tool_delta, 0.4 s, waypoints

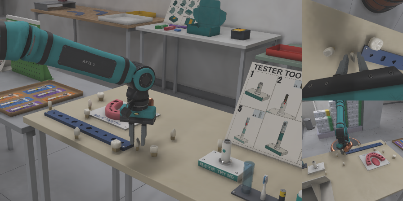R -31 570 1163, 0 100 1, -98 0 19, 26. Camera 1404, 1 34 94, 100 -2 0

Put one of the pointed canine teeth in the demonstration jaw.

R499500502500500500498
